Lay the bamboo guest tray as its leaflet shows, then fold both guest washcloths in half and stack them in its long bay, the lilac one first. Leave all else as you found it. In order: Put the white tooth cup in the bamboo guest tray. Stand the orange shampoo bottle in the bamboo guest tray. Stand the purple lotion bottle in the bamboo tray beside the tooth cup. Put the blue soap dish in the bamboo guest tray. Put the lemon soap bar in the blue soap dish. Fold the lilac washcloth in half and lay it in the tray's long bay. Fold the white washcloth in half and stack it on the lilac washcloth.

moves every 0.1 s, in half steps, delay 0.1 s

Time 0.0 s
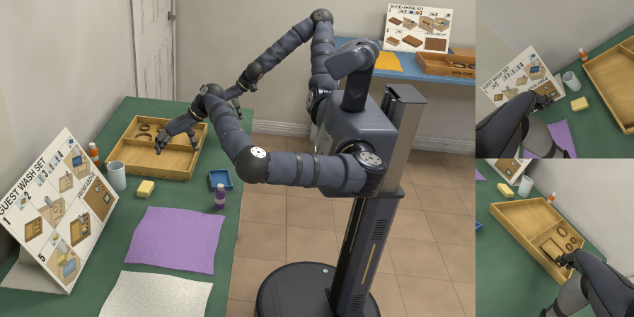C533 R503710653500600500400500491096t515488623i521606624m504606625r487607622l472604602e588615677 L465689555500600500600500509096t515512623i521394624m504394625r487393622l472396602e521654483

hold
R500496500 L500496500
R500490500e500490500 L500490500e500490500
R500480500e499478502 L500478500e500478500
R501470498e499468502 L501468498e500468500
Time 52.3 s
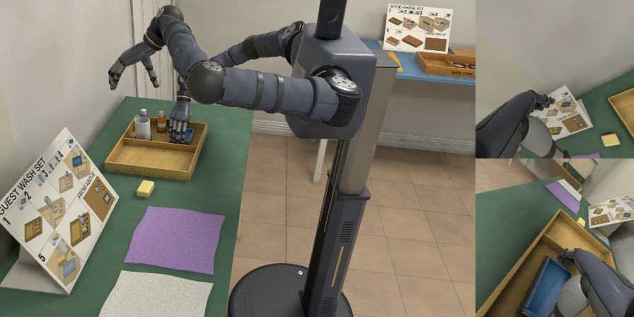C533 R460732653500600501488501401096t515480619i521613620m504614621r487614617l472611597e527644680 L435634551500600500600500509096t515512623i521394624m504394625r487393622l472396602e491598479

R490452455t500511505i500488505m500488504r500488504
R479460419t500510504i500489503m500489502r500489502l500498501
R472472390498502499500t500507502m500493501r500493501
R467482375t500498499i500498500m500499500l500499501
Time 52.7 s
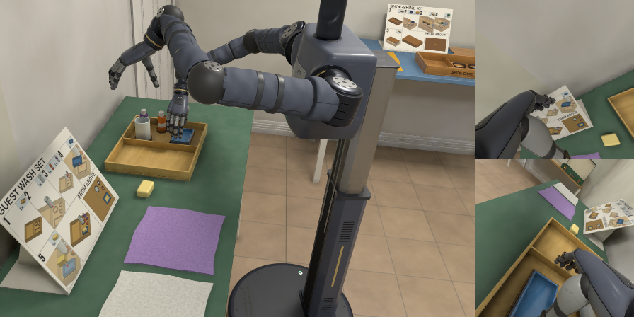C533 R458722643500600501488501401095t515491624i521601625m504602625r487602621l472599605e526640681 L435633551500600500600500509096t515512623i521394624m504394625r487393622l472396602e491598479

R466490372t500503501i500496501m500499500e450518463
R468496371500502500500t500501500i500499500m500499500l500499501e445520456
R469500372t500507501i500498500l501499500e442522448
R469504372499502502500t500513501i500496500m500497500
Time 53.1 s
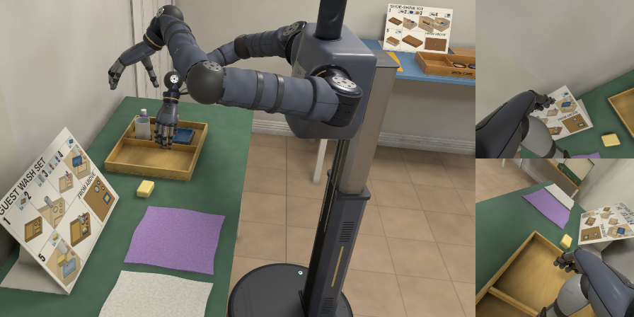C533 R451719615501600501487501401089t515494625i521596626m504599625r487598622l472599605e516644673 L435633551500600500600500509096t515512623i521394624m504394625r487393622l472396602e491598479

R468506374499504502500t500501500i500499500m500499500
R468508374i500503500l499502499
R468510374499502502500
R470514378499502502500e448518412
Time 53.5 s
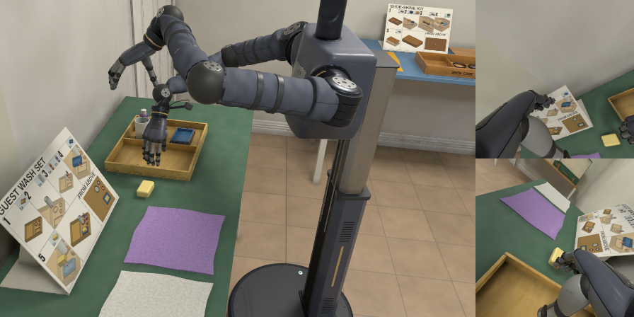C533 R444721587501600501485501401082t515499625i521595626m504597625r487598622l473595607e503650658 L435633551500600500600500509096t515512623i521394624m504394625r487393622l472396602e491598479

R474516392500502500500
R480514421
R490514453499502502500
R495506481
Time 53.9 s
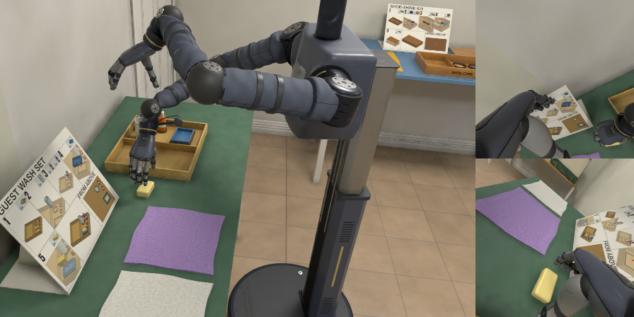C533 R438724564501600500484501401086t515497625i521598626m504597625r487598622l473595607e494654640 L435633551500600500600500509096t515512623i521394624m504394625r487393622l472396602e491598479

hold
R500500500
hold
R500504500
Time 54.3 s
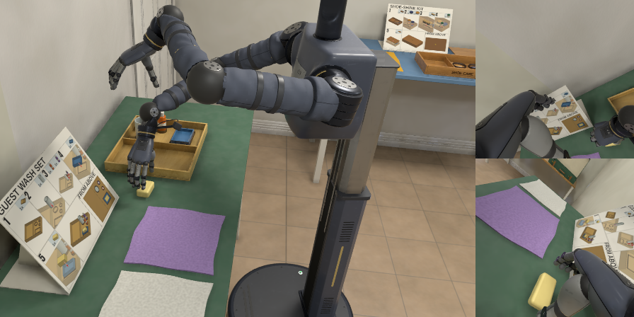C533 R437725562500600500483500401086t515497625i521598626m504597625r487598622l473595607e493655638 L435633551500600500600500509096t515512623i521394624m504394625r487393622l472396602e491598479

R499520502502500501500
R499536502
R502542501
R502538501
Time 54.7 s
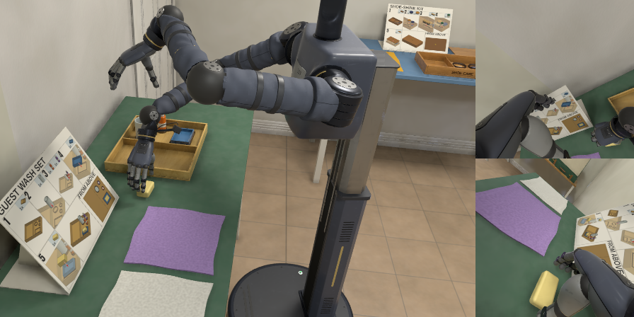C533 R437729562500600500483500401086t515497625i521598626m504597625r487598622l473595607e494656636 L435633551500600500600500509096t515512623i521394624m504394625r487393622l472396602e491598479

R500522500
hold
hold
Rt500503500i500496500m500495500r500496500l500494502
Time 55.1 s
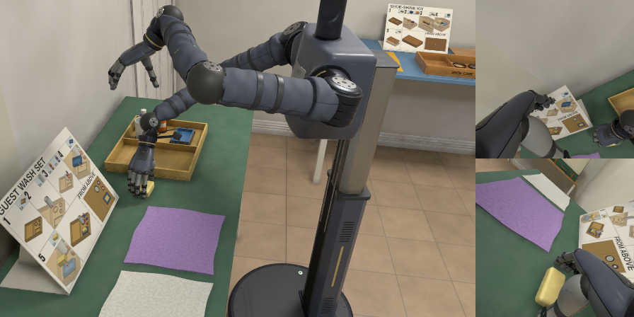C533 R437734562500600500483500401086t515497625i521598626m504597625r487598622l473595607e495659634 L435633551500600500600500509096t515512623i521394624m504394625r487393622l472396602e491598479

hold
Rm500495500r500496500l500494501
Rt500503500i500497500m500495500r500496500l499498500
Ri500496500m500495500r500496500l499500499
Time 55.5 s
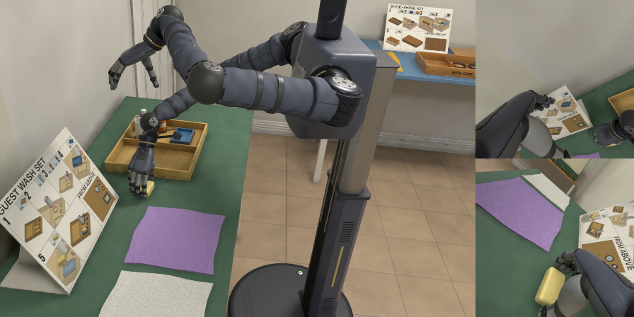C533 R437734562500600500483500401078t515500625i521594626m504592625r487594622l473586610e495659634 L435633551500600500600500509096t515512623i521394624m504394625r487393622l472396602e491598479

Rt500503500m500495500r500496500l499502499
Ri500497500m500495500r500496500l499503498
Rt500502500i500496500m500501500r500495500l499504498
Rt500502500m500501500r500495500l499507498
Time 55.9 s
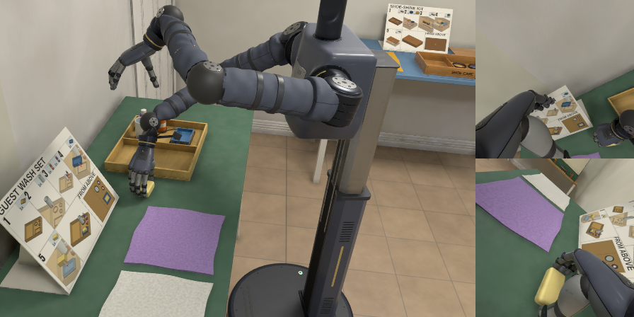C533 R437734562500600500483500401070t515503625i521590626m504587625r488589622l473582611e495659634 L435633551500600500600500509096t515512623i521394624m504394625r487393622l472396602e491598479

Rt500498500i500496500r500495500l499508498
Ri500496500r500500499
Rr500501500
Rt500498500i500501500
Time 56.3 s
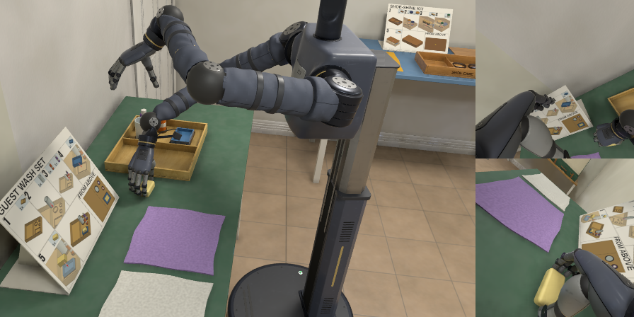C533 R437734562500600500483500401070t515501625i521585626m504588625r487585622l473589609e495659634 L435633551500600500600500509096t515512623i521394624m504394625r487393622l472396602e491598479

Rt500506501i500498500m500498500r500499500
Rt500515500i500493499m500496499
Rt501521499i500490499m500494499r500497500
Rt501518499r500497500
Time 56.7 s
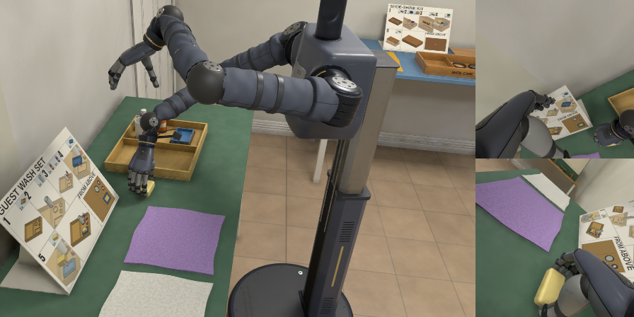C533 R437734562500600500483500401066t515504625i521585625m504586625r487585621l472590609e495659634 L435633551500600500600500509096t515512623i521394624m504394625r487393622l472396602e491598479

Rt501519499i500487499m500494500
Rt500519499
Rr500497500
hold
R500494500
R500476503
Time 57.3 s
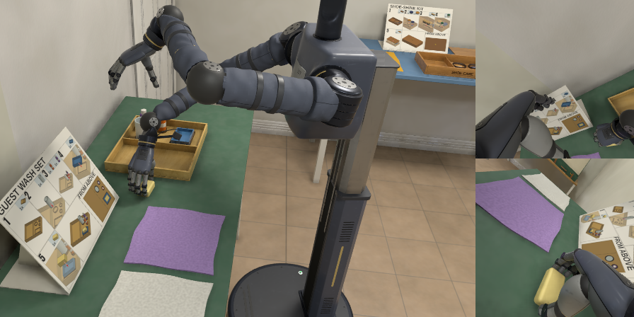C533 R437734562500600500483500401065t516505625i521584625m504585625r487585622l472590609e495659634 L435633551500600500600500509096t515512623i521394624m504394625r487393622l472396602e491598479

R501458511
R507444538e502468554
R516438568500498500500e514462577
R520446598500496500500e530466588
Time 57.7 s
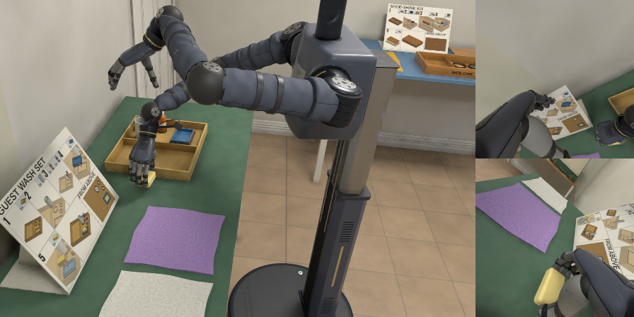C533 R438725567499600501483501401065t516505625i521584625m504585625r487585622l472590609e495655641 L435634551500600500600500509096t515512623i521394624m504394625r487393622l472396602e491598479

R526458616498496499500e542470590
R529470621498496499500e550472587
R530480622e552474578
R530488622501498498500
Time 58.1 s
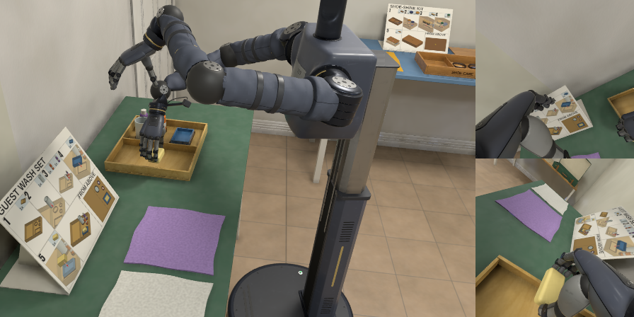C533 R444716592499600500486500401065t516505625i521584625m504585625r487585622l472590609e503648660 L435633551500600500600500509096t515512623i521394624m504394625r487393622l472396602e491598479

R530494622501496498500
R532502624
R533506625
R535512623498498499500
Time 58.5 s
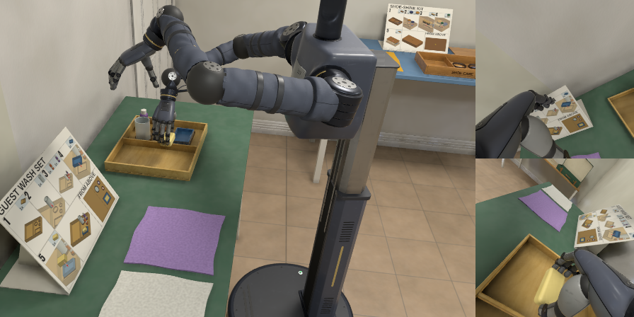C533 R450715619499600500487500401065t516505625i521584625m504585625r487585622l472590609e516643674 L435633551500600500600500509096t515512623i521394624m504394625r487393622l472396602e491598479

R534518618e544480532
R534526612e535484524
R530530601e527492515
R523530572
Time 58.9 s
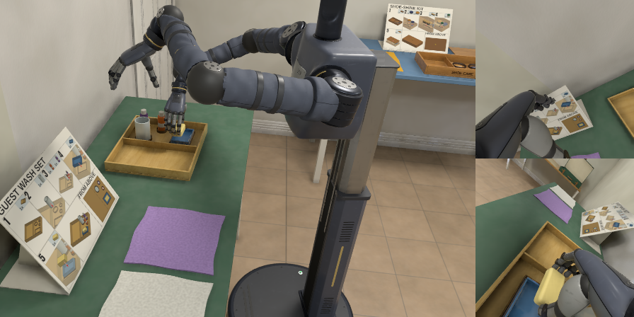C533 R458720645500600499488499401065t516505625i521584625m504585625r487585622l472590609e526639682 L435633551500600500600500509096t515512623i521394624m504394625r487393622l472396602e491598479

R515526544
R507514519
hold
R498498499503500500500t499520499r501497500
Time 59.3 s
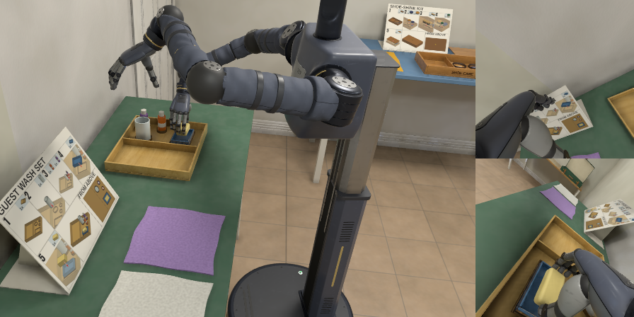C533 R460725653500600499488499401065t516505625i521584625m504585625r487585622l472590609e528640682 L435633551500600500600500509096t515512623i521394624m504394625r487393622l472396602e491598479

hold
hold
R501500498
R501504498
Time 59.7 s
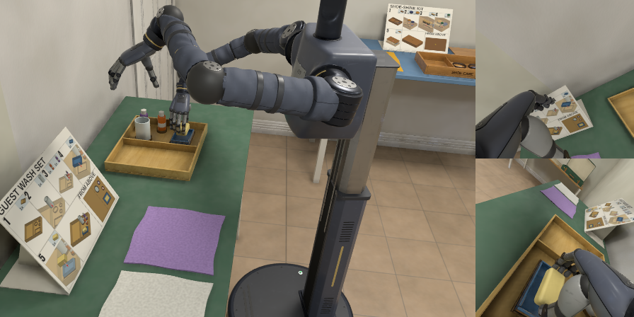C533 R460724653500600500488500401065t515505625i521584625m504585625r488585622l472590609e528640682 L435633551500600500600500509096t515512623i521394624m504394625r487393622l472396602e491598479

R500508497500498500500
R500510494
R500510497
R501512498
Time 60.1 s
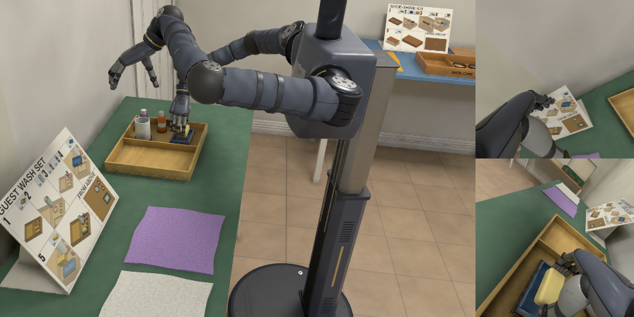C533 R460726653500600500489500401065t515505625i521584625m504585625r488585622l472590609e528641682 L435633551500600500600500509096t515512623i521394624m504394625r487393622l472396602e491598479

R501510498
R500510500
R500510500
R500510500
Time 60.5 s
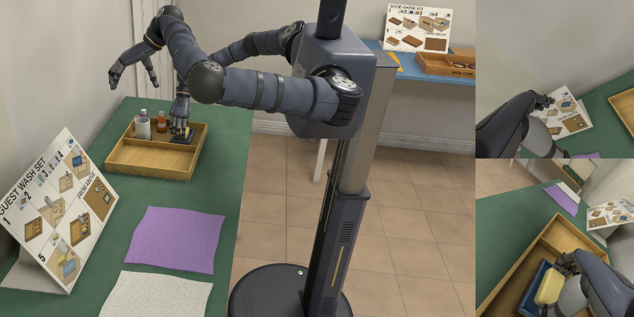C533 R460729653500600500489500401065t515505625i521584625m504585625r488585622l472590609e527642681 L435633551500600500600500509096t515512623i521394624m504394625r487393622l472396602e491598479

R500510500
R501508498
R501504498
hold
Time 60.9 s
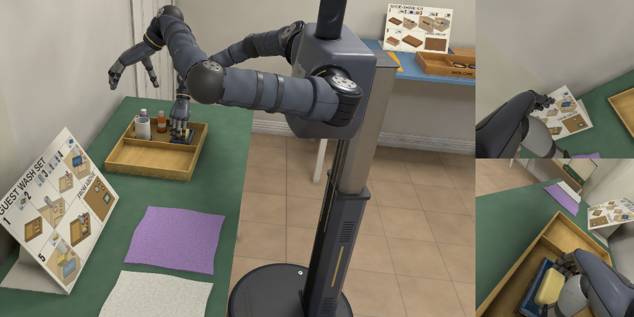C533 R460731653500600500489500401065t515504625i521584625m504585625r488585622l472590609e527643680 L435633551500600500600500509096t515512623i521394624m504394625r487393622l472396602e491598479

hold
R500502500t500517499i499489499r500497500
Rt500507500i500496500m500498500r500499500
Rt500499500i500501500m500501500r500501500
Rt500499500i500502500m500502500r500502500l500502499
Rt500498500i500503500m500504500r500504500l500503499
Rt500497500i500504500m500504500r500505500l500505498
Rt500495500i500508500m500507500r500508500
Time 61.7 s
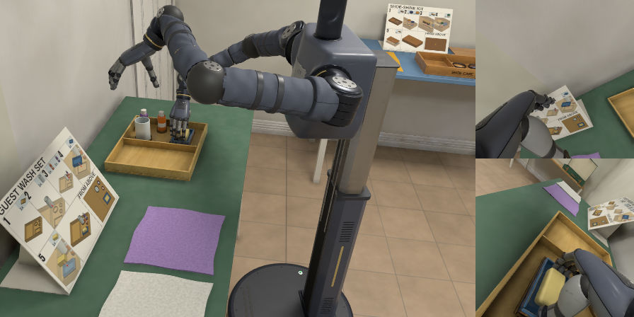C533 R460731653500600500489500401070t515502625i521586625m504587625r488587622l473590609e527644680 L435633551500600500600500509096t515512623i521394624m504394625r487393622l472396602e491598479

Rt500494500
Rt500493499m500506500
Rt500491499i500505500m500506500
R498500499t500490499i500505500m500506500
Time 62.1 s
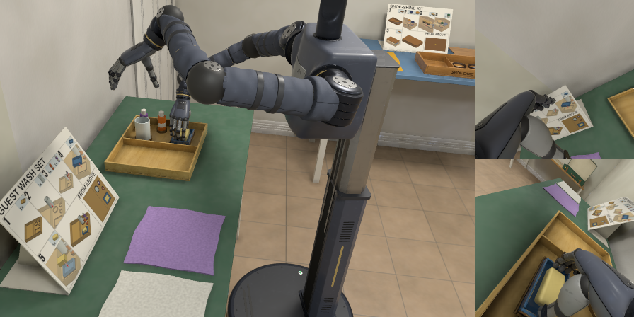C533 R460731653500600500489500401074t515502625i521590626m504591625r488594622l473593608e527644680 L435633551500600500600500509096t515512623i521394624m504394625r487393622l472396602e491598479

R498484499t500489498i500506499m500506500
R500466497t500490498i500506499 L500502500t500498501i500502501m500502500r500503500l500502501
R510456482500502500500t500499499i500502500m500501500 L503516497500504500500t500490501i500510501m500511500r500511500l500508504
R522456458t500506500m500498500 L507534495500510500500t500489501i500511501m500512500r500512500l500508504
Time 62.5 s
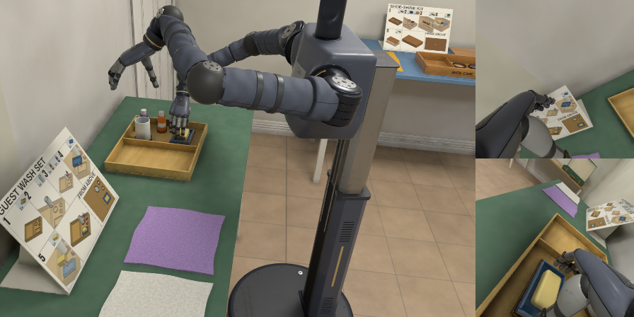C533 R460726652500600500489500401088t515493624i521596625m504596625r488594622l473594608e528642681 L435634551500600500600500508096t515511624i521396625m504395625r488395622l472397603e491598479

R535464425500504500500t500503500i500498500m500499500 L511558491500516500500t500487500i500512500m500512500r500512500
R545472394500508500500t500508501i500494500m500497500 L514580486500522500500t500488500i500511500m500512500r500512500l501506503
R551480378498508499500t500503500i500499500m500499500e512482510 L514592483500526500500t500487500i500512500m500512500r500512500l501512503
R550486372498506499500t500501500i500501500e496490502 L513596485500526500500t500488500i500512500m500512500r500512500
